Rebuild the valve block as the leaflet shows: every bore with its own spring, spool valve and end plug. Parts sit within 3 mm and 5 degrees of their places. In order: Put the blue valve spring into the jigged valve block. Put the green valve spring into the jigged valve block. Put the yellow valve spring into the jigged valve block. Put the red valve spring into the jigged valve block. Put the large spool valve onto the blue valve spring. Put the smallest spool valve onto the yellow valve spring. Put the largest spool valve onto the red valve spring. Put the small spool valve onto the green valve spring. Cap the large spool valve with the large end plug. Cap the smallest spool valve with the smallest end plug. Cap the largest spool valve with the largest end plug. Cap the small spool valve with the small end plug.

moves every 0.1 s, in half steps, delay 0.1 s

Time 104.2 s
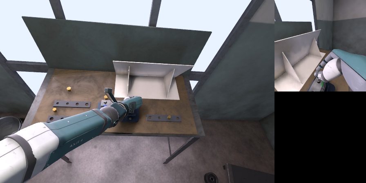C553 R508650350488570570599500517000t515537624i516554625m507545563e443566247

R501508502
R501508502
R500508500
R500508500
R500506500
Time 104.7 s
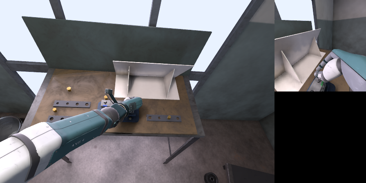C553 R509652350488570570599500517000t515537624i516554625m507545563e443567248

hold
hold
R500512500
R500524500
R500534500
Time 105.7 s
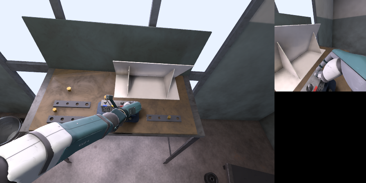C553 R509662350488570570599500517000t515537624i516555625m507545563e446571252

R500502500
hold
Rt501506498i501493498
R500498500t500502499i500498499
R500496500t500499500i500501500
Rt500497500i500503500
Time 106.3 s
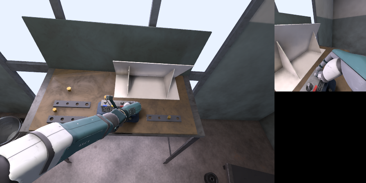C553 R509662350488570570599500517000t515537624i516555625m507545563e446571252

R500494500t500495500i499505500
R498478501496496498500t500488500i499514499m500499505
R494460505491492495500t500491501i499512500m500499504
R477458516484484492500i499508500m500499508
R458468528478476489500i500502500
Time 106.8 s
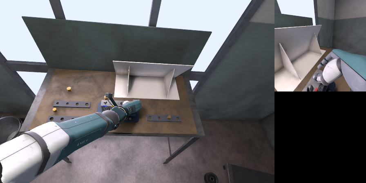C553 R508656351487574566598498521015t515526624i515568625m507544567e444568250

R448484534477472487500m499501504
R448498534477470487500m499500502
R451508534477470487500m500500502
R452512533477470487500m500500502
R452514533478470489500m500500502
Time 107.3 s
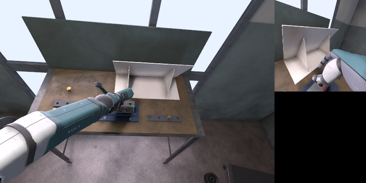C553 R495655359482588544588495547016t515525625i515569625m506543573e440569254

R454516532480470488500
R454520532480470488500
R452526530480470488500
R451534531481470489500
R451540531483470488500
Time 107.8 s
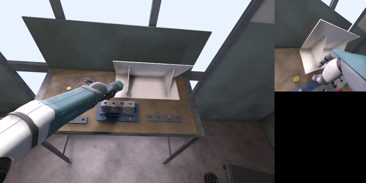C553 R483661366483596521571497570016t515525625i515569625m506543574e438575262

R460542527488476492500
R471540518493484495500
R485524510496492498500
R494510502
hold
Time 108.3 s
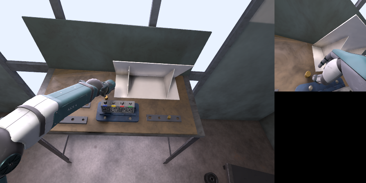C553 R475670371486599510559501581016t515525625i515569625m506543574e437580267

hold
R495516504
R492536506
R489550509500498500500
R489552509
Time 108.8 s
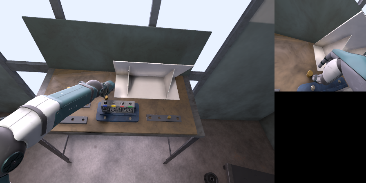C553 R474676372485598510559501581016t515525625i515569625m506543574e438583270

R491544507502498499500
R494530505
R496516501
R497508500500500500500
hold
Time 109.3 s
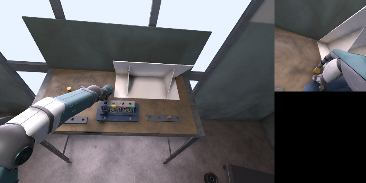C553 R472684373486598510557500582016t515525625i515569625m506543574e438587272

hold
hold
Rt501506500i500496501
hold
Rt500506500i500495500
Rt500506500i500493500
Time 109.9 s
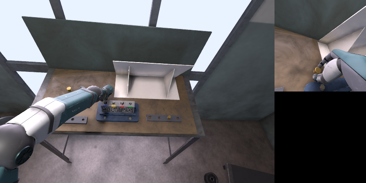C553 R472685373486598510557500582010t515530625i515566626m506543574e438587272

Ri500497499
Rt501506498i501493498
Rt501512496i502487496m500500497
Rt502517494i503482494
Rt501517494m500500497
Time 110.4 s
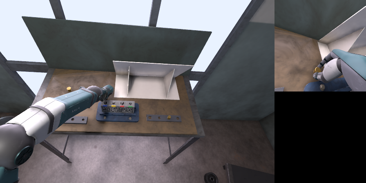C553 R472685373486598510557500582006t516532625i515564626m506543573e438587272

Rt501517494i502482494m500500497
R500496500m500500497
R500482500m500500497
R502466499
R501444492i503482494m500500497
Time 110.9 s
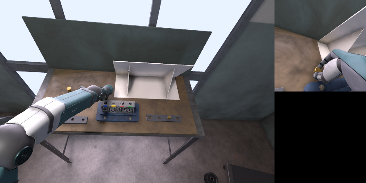C553 R472682373486598510557500582006t515533624i515564625m506543568e438585271

R502428480500502500500
R507414464
R510410449500504500500m500500497
R512416434498506501500
R511428427498506501500
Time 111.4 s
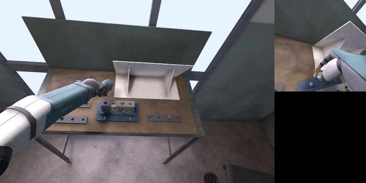C553 R474662364486598511560499580006t515533624i515564625m506544564e434570258

R511458433498506501500m500501499
R511486446498506501500
R506502469
R504506489
R502504499
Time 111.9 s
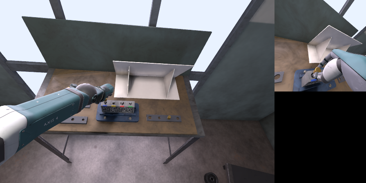C553 R475654351486598511563500577006t515533624i515564625m507544563e433563249

hold
hold
hold
R500504500
R498508501
R498510501
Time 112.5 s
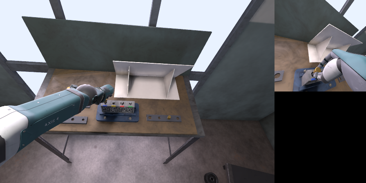C553 R475656351486598511563500578006t515533624i515564625m507544563e433564250

R498510501
R500512500
R500512500
R500512500
R500512500
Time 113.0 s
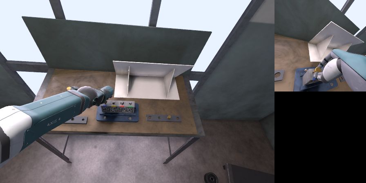C553 R475659351486598511563500578006t515533624i515564625m507544563e433565251

R500512500
R500510500
R500510500
R499512498
R499514498
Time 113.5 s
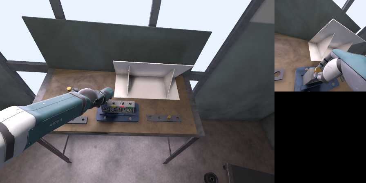C553 R475661351486598511563500578006t515533624i515564625m507544563e434565252

R500516500
R500516500
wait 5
R499508498
R499504498
R500500500
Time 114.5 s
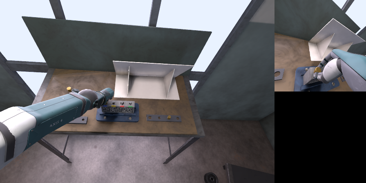C553 R475662351486598511563500578006t515532624i515563625m507544563e434566252

R500496500
R499496498
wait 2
Rt500509498i501491498
R500496500t500499500i500499500
R500494500t500498500i500502500
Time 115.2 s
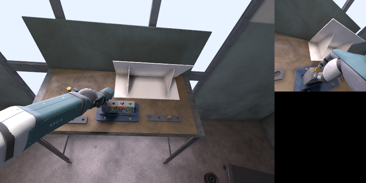C553 R475661351486598511563500578007t515532624i515564626m507544563e434565252

R500492500t500496500i500504500
R502478499t500493500i500506500m500500502
R509466495503504500500i500504500m500497504
R541468488507516502500m500498507
R574480477509526505500m500499507
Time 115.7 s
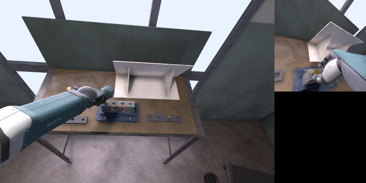C553 R477656350486598513565499576017t515524625i515570626m507543566e434564249

R590492475513530507500m500501506
R591502473515532506500m500500502
R588510473515532506500m500500502
R588514473516532508500m500501502
R586514473518532506500m500501502
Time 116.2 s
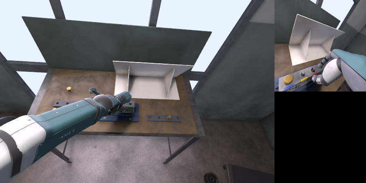C553 R500655344486595529584496554018t515524625i515571626m507542572e442565247

R584514474519530505500
R583518473519530505500
R584520474521530507500
R584522474521530507500
R586522473521530507500
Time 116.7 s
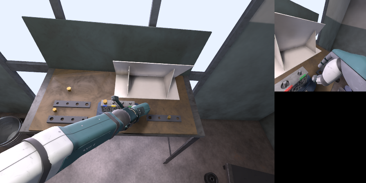C553 R522659339491587549596495527018t515524625i515571626m507543574e451570247

R588524473522530505500
R591528473522528505500
R595532475521528504500
R597536477521526504500
R595540481518524504500
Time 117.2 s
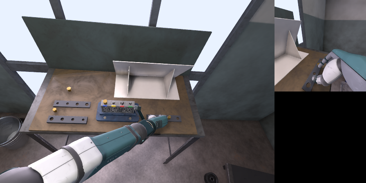C553 R546667333502575566600498500018t515524625i515571626m507543574e463581249

R589540483515520503500
R566538493510512500500
R541532500506506498500
R521520501
hold
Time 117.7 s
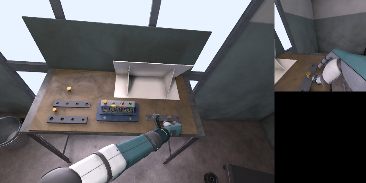C553 R564676332509568573599500487018t515524625i515571626m507543574e472594251

hold
hold
hold
hold
R501510514t500501500i500498500
R502522532500498500500
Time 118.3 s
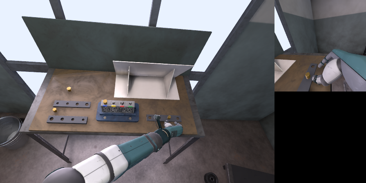C553 R565676331510568573599499487018t515524625i515571626m507543574e472595251

R504534543498496501500
R505534545500496500500
R503526536500496500500
R501518524
R501510514
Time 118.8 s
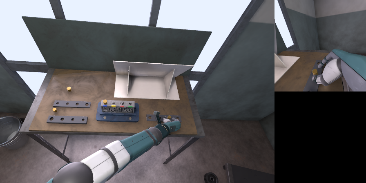C553 R565684342507568573600500491016t515525624i515569626m507543574e474606256

R501504507
R500502503
hold
hold
Rt500505500i500493500
hold
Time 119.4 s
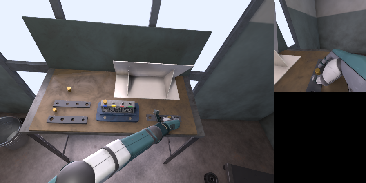C553 R566685343506568573600500491016t515525624i515569626m507543574e474607257

Rt500505500i500493500
R500500500500500500500t500505500i501493500
Rt500504500i501493500
Rt500501500i501497499
Rt500507498i501491497m500500499
